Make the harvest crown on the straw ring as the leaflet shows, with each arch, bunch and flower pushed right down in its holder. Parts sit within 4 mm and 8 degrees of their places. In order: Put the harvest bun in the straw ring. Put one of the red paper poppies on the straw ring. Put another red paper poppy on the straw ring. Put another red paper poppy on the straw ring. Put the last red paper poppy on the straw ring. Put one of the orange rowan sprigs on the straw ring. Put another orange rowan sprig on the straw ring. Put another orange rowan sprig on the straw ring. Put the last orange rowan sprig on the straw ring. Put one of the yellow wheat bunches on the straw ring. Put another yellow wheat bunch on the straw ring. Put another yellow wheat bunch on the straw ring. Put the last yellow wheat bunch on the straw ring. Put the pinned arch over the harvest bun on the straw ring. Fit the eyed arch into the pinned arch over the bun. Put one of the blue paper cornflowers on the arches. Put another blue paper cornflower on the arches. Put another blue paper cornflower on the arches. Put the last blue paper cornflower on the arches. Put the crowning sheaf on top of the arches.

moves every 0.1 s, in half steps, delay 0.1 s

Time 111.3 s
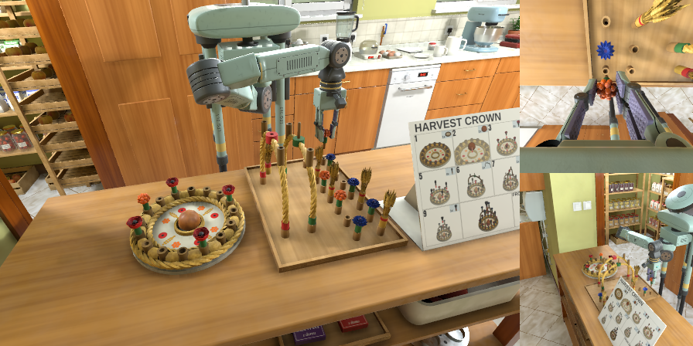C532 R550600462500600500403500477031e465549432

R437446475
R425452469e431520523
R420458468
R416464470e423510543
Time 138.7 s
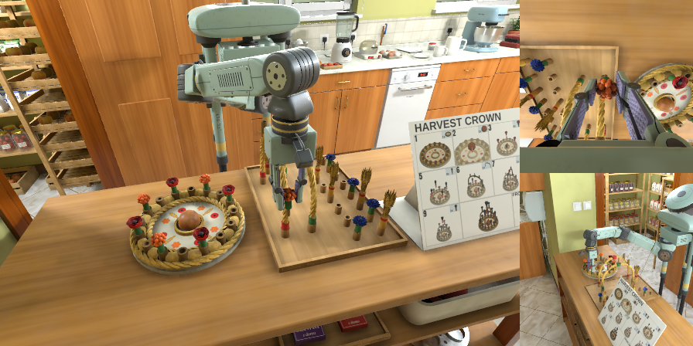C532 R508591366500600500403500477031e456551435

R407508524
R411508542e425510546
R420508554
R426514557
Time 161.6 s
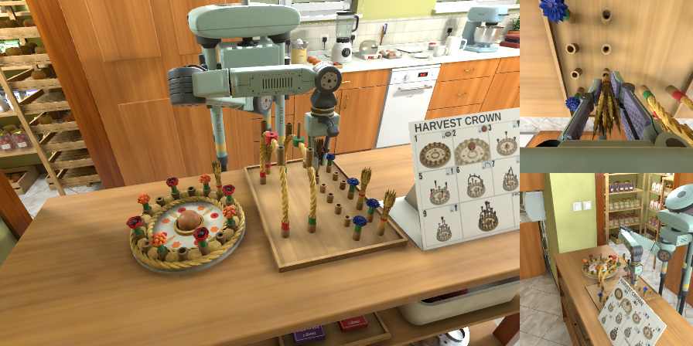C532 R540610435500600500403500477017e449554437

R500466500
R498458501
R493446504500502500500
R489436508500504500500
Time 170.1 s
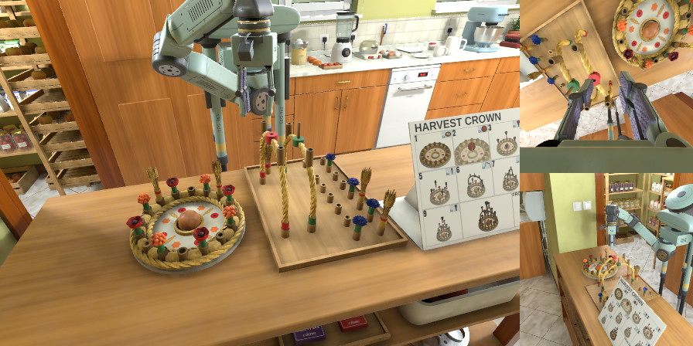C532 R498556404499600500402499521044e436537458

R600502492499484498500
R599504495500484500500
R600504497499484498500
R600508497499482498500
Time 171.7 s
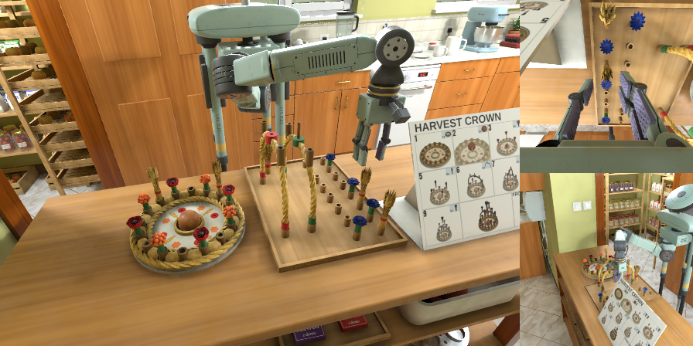C532 R564590402500600500403500477044e481547430

hold
R500500500
hold
hold
hold
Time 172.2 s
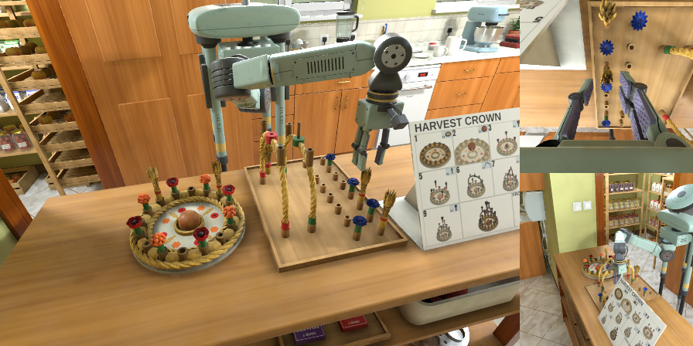C532 R564592402500600500403500477044e480548429

R500520500
R499544498
R498558496
R498564496
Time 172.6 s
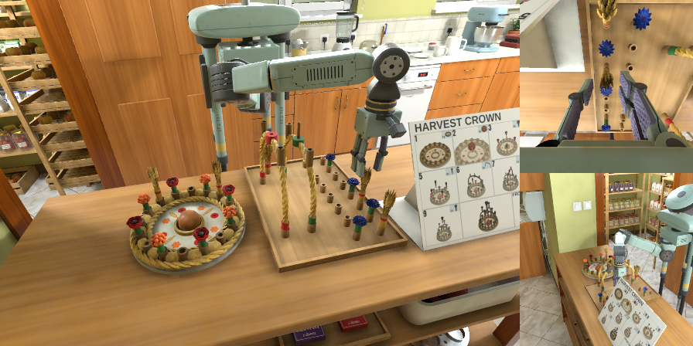C532 R564598402500600500403500478044e479550429

R500562500
R499558503
R497552504
R498540501
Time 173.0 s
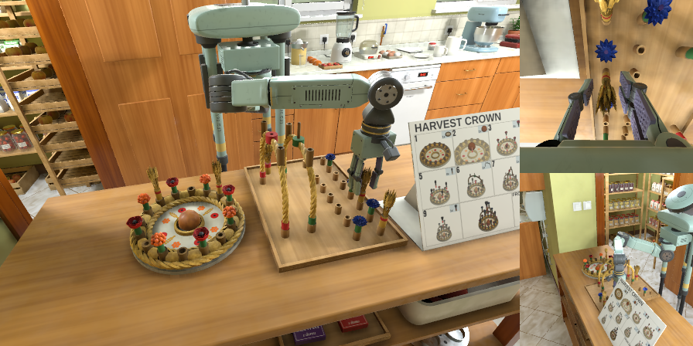C532 R564612402500600500403500477044e477556427

R498522501
hold
hold
hold
R504500498
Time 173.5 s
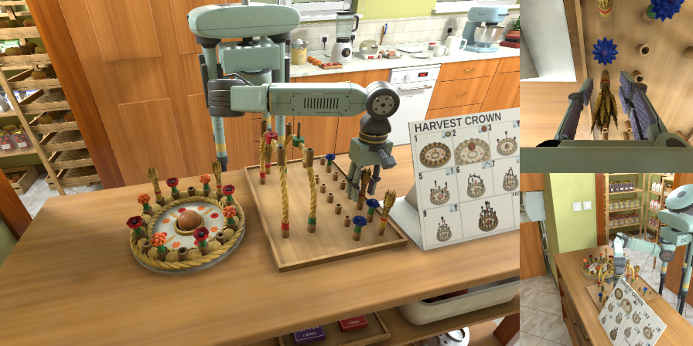C532 R564616402500600500403500478044e476558426

R506500499500500500467
hold
hold
hold
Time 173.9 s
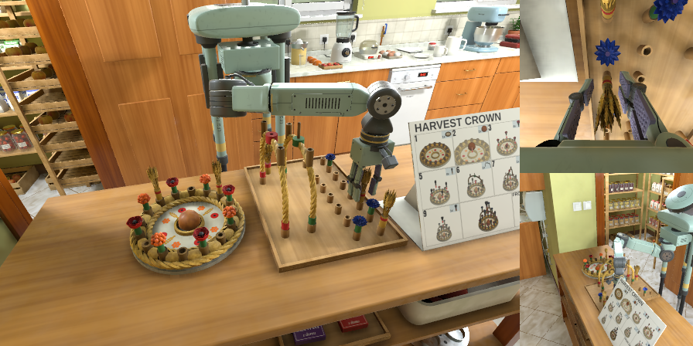C532 R564616402500600500403500477040e477558426

hold
hold
hold
hold
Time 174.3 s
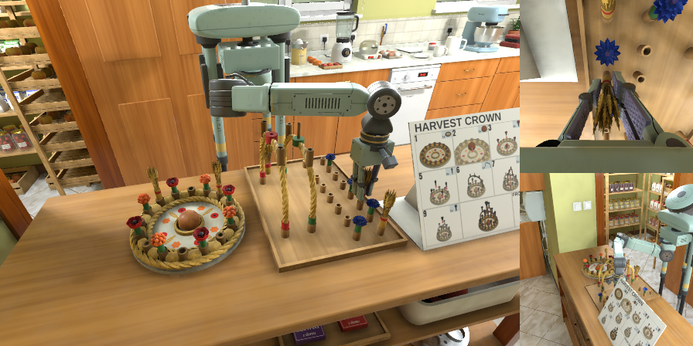C532 R564616402500600500403500478019e477558426

hold
hold
hold
hold
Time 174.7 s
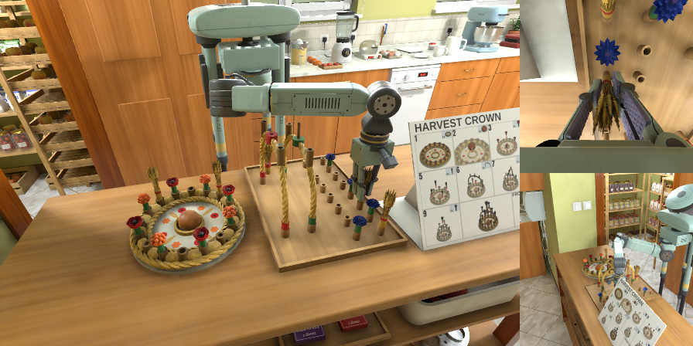C532 R564616402500600500403500477019e477558426

R498494501
R497488499
R497484499
R500484500
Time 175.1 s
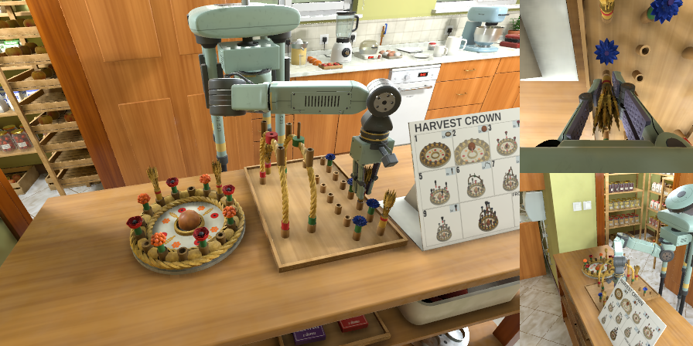C532 R564614402500600500403500477019e477558426

R500482500
R499478503
R499474503
R498470501
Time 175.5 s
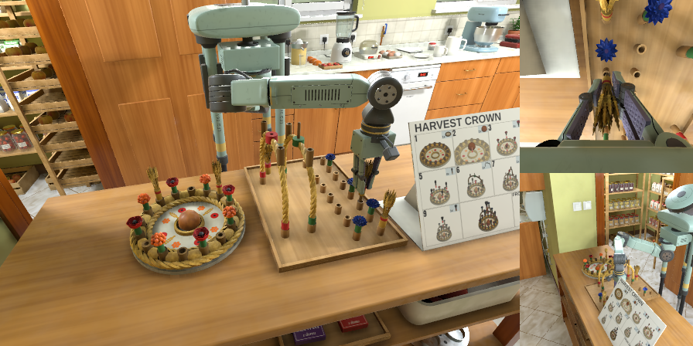C532 R564610402500600500403500478019e477556427

R500464500
R499456498
R494448492501498502500
R483442482501496502500
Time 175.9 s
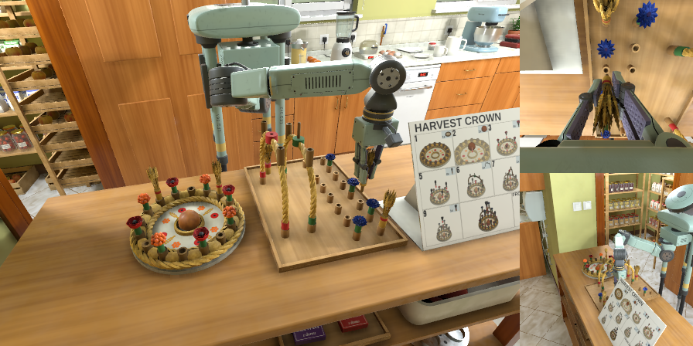C532 R564601402500600500403500477019e478552428

R467444463500492500500
R452446448500490500500
R446448440500488500500
R442448438500486500500
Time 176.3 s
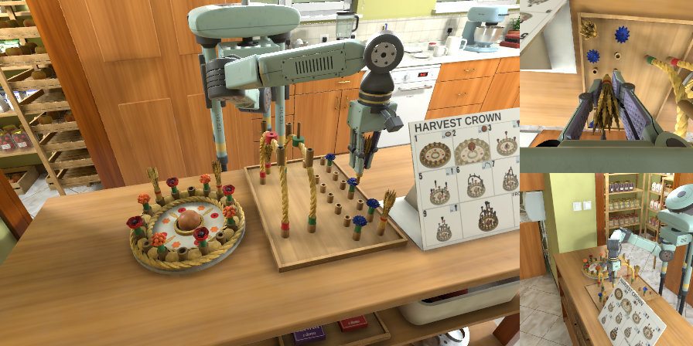C532 R556588393500600501404500471019e476548430

R434450440498486501500
R425456444498486501500
R416470452498486501500
R405482457500488500500
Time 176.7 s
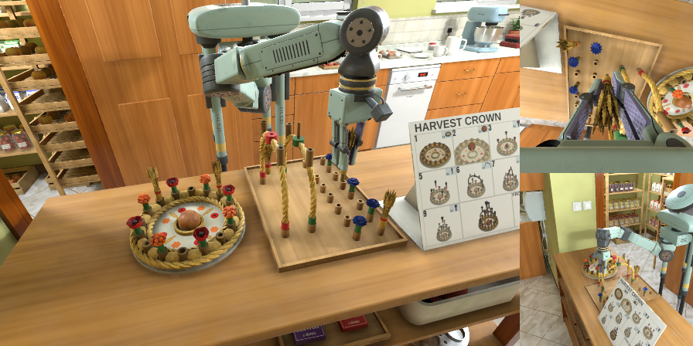C532 R540578380500600500408500461019e473546432

R406492468500488500500
R405498474501486502500
R406500477499486503500
R404500476498488501500
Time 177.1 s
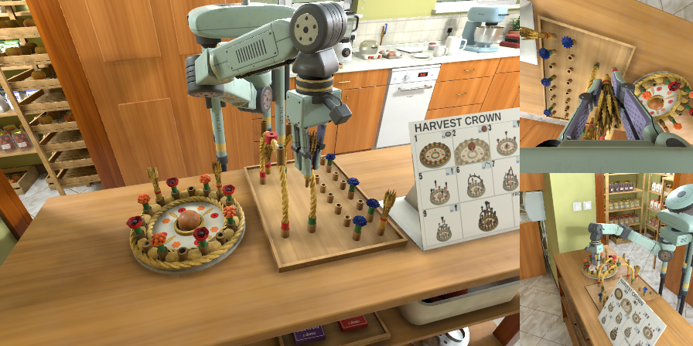C532 R519576373500600501413500452019e463547434

R402504482500488500500
R399508485500488500500
R399512488500486500500e449520518
R398514491501486502500
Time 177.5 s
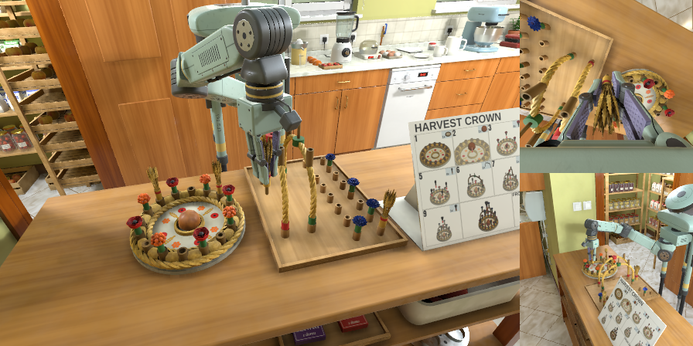C532 R497577369500600500418500443019e452548438

R399522492501488502500
R401530493500488500500
R403532492500488500500
R404528494501486502500
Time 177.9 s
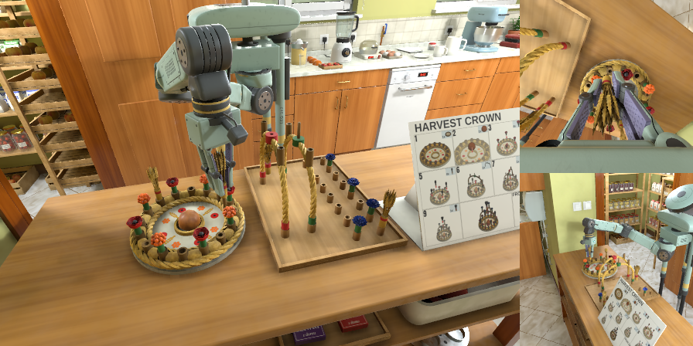C532 R475583367501600500424501435019e440553443

R401526493499486503500
R401526493498488501500
R407526495500488500500
R410526498500488500500e478506518
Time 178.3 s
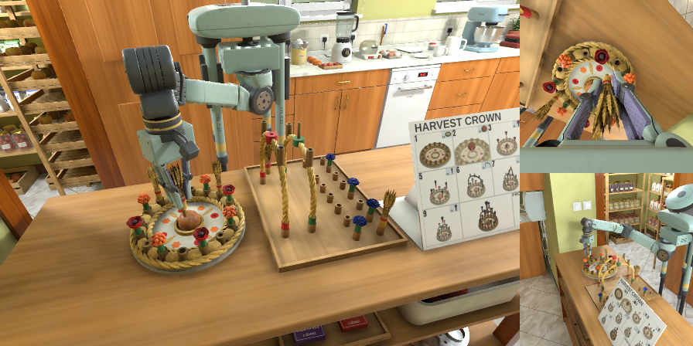C532 R453589366500600500431500428019e433557448

R410526496500488500500e481498519
R415528493498488501500
R432540495499490503500
R456552498501494502500
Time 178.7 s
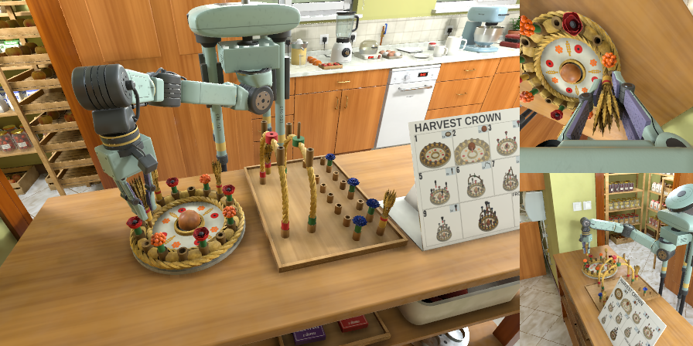C532 R434595365500600500438500422019e428559451

R479550500
R494544501
R501526502498500501500
R500510500
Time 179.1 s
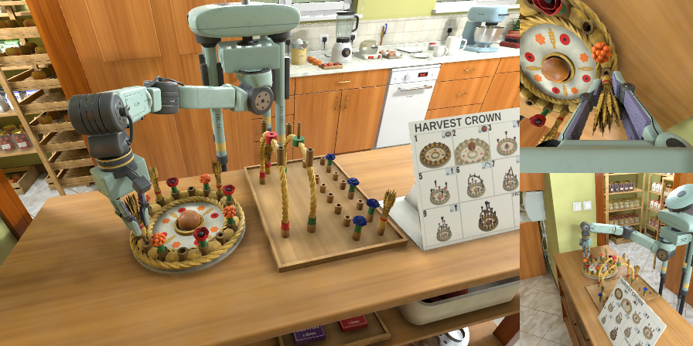C532 R430606365500600501439500421018e425564452

hold
R500500500
hold
R502506499
R502512499
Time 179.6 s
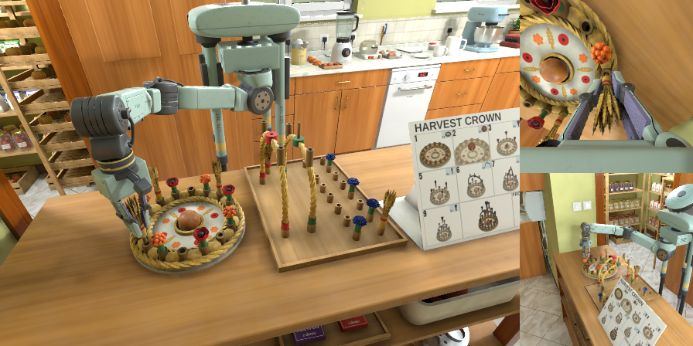C532 R430606365500600500439500421018e425565453

R502518499
R502520499
R499522498
R499518498
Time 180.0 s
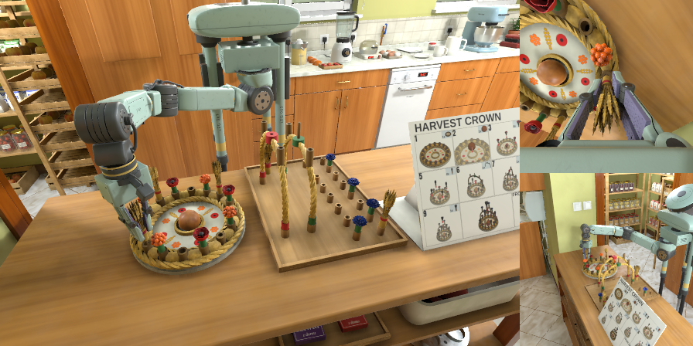C532 R430610365499600500439500421018e424566453

R500514500
R500512500
R500508500
R500510500
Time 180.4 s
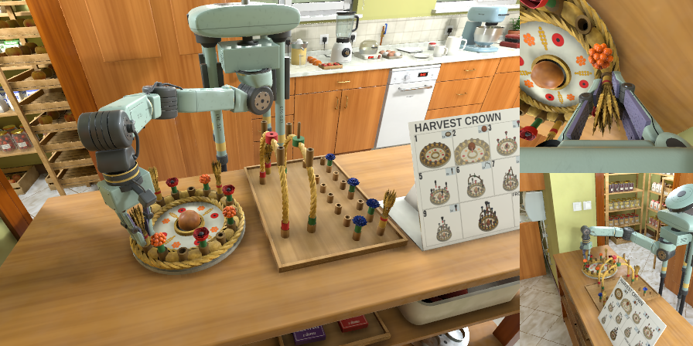C532 R430613365500600500439500421018e423568453

hold
hold
R500504500
R500502500502500499522
R500500500
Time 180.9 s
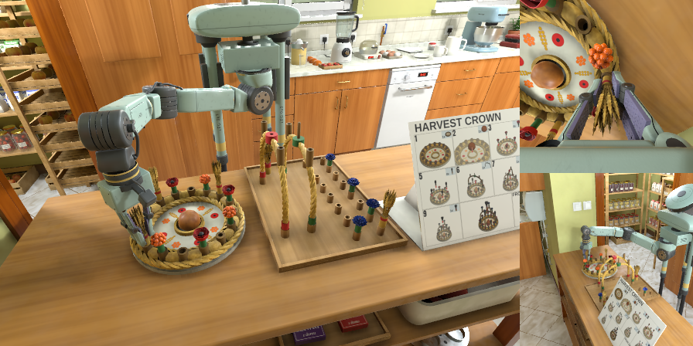C532 R430613365500600500439500421018e423568453

hold
hold
hold
hold
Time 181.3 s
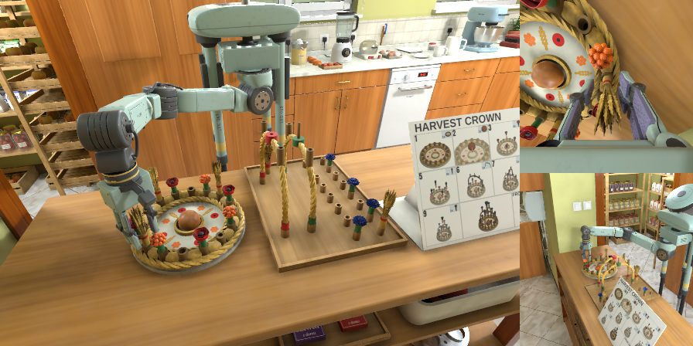C532 R430613365500600501439500421042e423568453

hold
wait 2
R500478500
R500452500
R502432499
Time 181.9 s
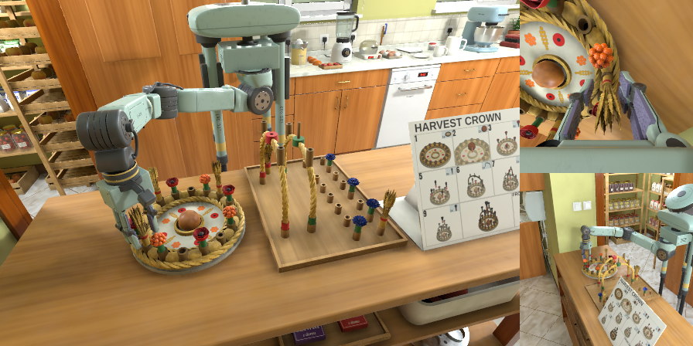C532 R430611365500600501439500421042e424567453

R502422499
R500414500
R503410501
R522424499500504500500
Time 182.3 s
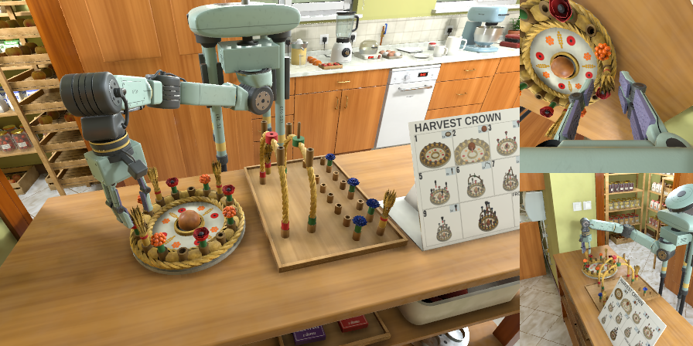C532 R430594364500600500439500421042e429558451

R548442497500506500500
R573472497500510500500
R586496500501512502500
R594504498501514502500
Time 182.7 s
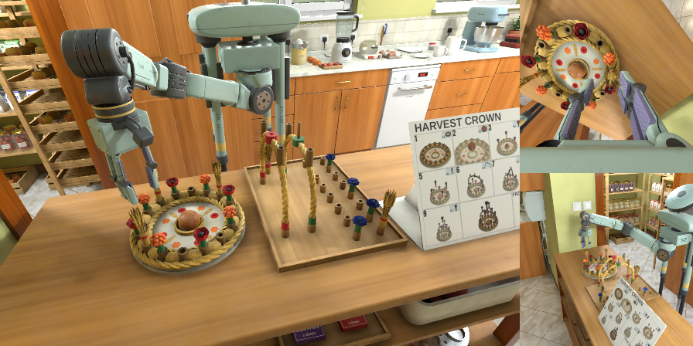C532 R440581364500600500435500424042e434552449

R593504496500514500504
R596504497499514498500
R596504497499514498500
R597506496500512500497
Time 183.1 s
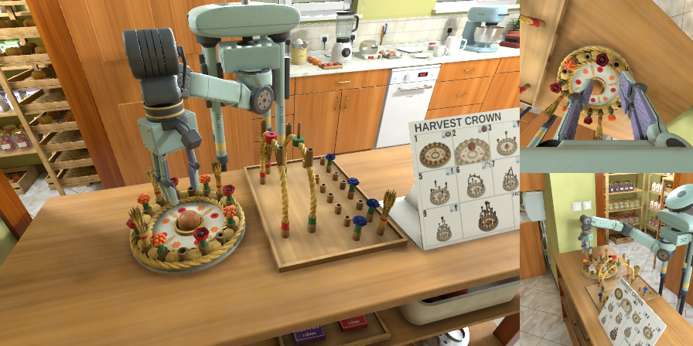C532 R461582364499600500428500431046e438551446

R597510496500512500500
R597512496501514497500
R600514497501514497500
R601512499500514500500
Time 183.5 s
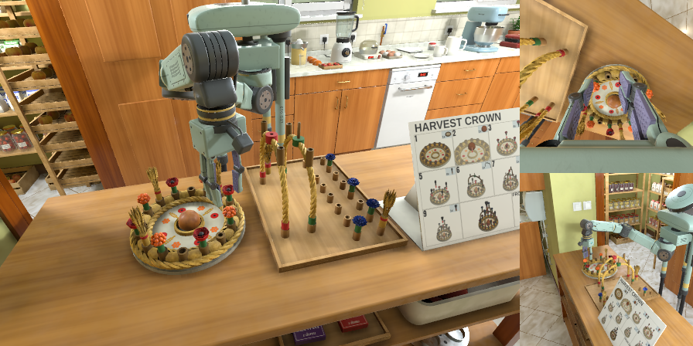C532 R482584363500600500421500439043e445551441

R599510504500514500500
R596506510500512500500
R590502516499512498504
R596500519499514498500
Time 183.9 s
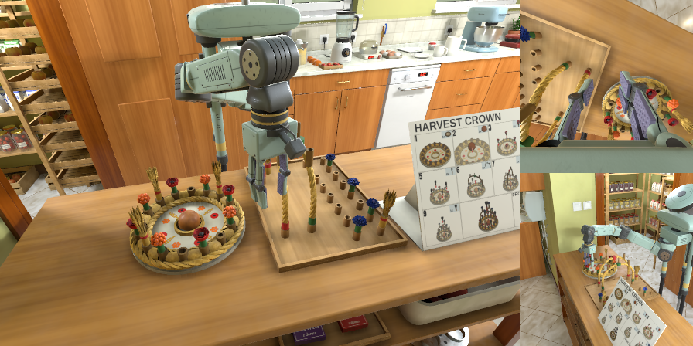C532 R504586364499600501415500447043e456551435

R601502519500514500500
R600502522500512500500
R599500525499512498497
R595500522499514498500
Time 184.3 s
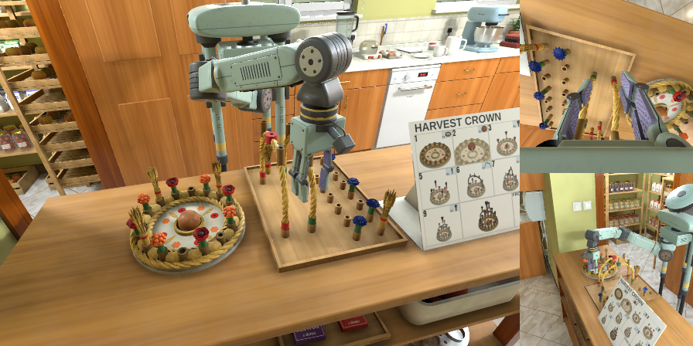C532 R526587368499600500410500456047e466549432

R591500518500514500500
R591496518500514500500
R592490519500514500500
R591488518499512498500
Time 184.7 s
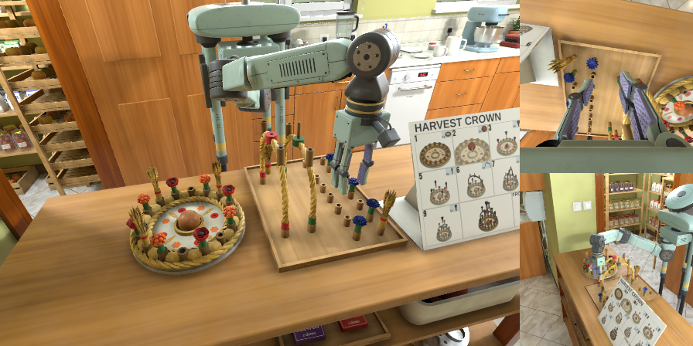C532 R547586373499600500406500466044e480548429

R590492516499512498500
R575504514500510500500
R559518514500508500500
R531530508
